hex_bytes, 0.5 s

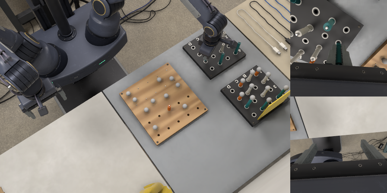R -381 1003 411, 0 100 0, -83 0 -56, 110. L 206 1198 707, 0 100 0, -51 0 -86, 11. Base. Camera 2063, -4 92 40, 100 5 0

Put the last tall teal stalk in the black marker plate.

8008008008008008000008028058A9800800800FFF800800800
